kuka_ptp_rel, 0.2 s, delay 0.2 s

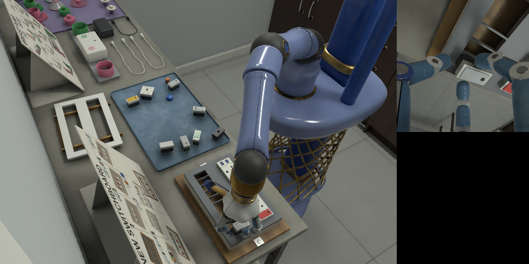R joints -19 60 37 57 -33 71 -129, 555 362 82, 0 1 -100, -100 -1 0, 35, tips 0 -25 146, 21 12 147, -23 14 146. Torso joints 523. Base. Camera 891 678 927, -36 -57 -74, -87 49 5

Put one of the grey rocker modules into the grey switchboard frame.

PTP_REL {A1 -0.01, A2 -0.05, A3 0.02, A4 -0.08, A5 0.03, A6 0.12, A7 -0.03}
GRIP(35.4)
